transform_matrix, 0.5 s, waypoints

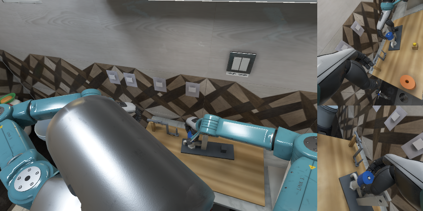R 484 -35 121, 0 0 -100, 79 61 0, 36, tips 15 20 124, 24 71 125, 6 71 125. L 408 220 223, 0 0 -100, -83 56 0, 46, tips 15 -16 125, 24 -78 126, 7 -77 125. Base. Camera 7 -111 848, 62 29 -73, 33 -94 -9
right matrix: -0.613 0.790 0.002 0.484 0.790 0.613 -0.002 -0.035 -0.003 0.001 -1.000 0.121; gripper: 0.036; thumb: 0.015 0.020 0.124; index: 0.024 0.071 0.125; middle: 0.006 0.071 0.125
left matrix: -0.561 -0.827 0.000 0.408 -0.827 0.561 0.004 0.220 -0.003 0.002 -1.000 0.223; gripper: 0.046; thumb: 0.015 -0.016 0.125; index: 0.024 -0.078 0.126; middle: 0.007 -0.077 0.125
base: 0.000 0.000 0.000

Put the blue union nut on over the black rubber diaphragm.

right matrix: -0.008 1.000 0.001 0.484 1.000 0.008 0.000 -0.035 0.000 0.001 -1.000 0.119; gripper: 0.021; thumb: 0.017 0.039 0.120; index: 0.023 0.062 0.123; middle: 0.006 0.062 0.122
